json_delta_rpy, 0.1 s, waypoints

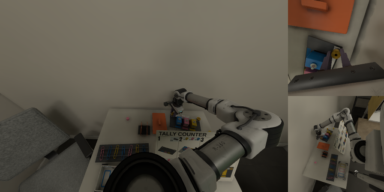R 705 -224 43, 1 1 -100, 94 35 1, 27. Base. Camera 251 2 695, 71 2 -71, 2 -100 0

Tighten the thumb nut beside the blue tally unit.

{"arm": {"position": {"x": 0.1, "y": -0.1, "z": -0.3}, "rotation": {"roll": 0.0, "pitch": 0.0, "yaw": -11.5}, "grip": 0.20}, "base": {"forward": -0.3, "left": 0.1, "turn_left": 0.0}}
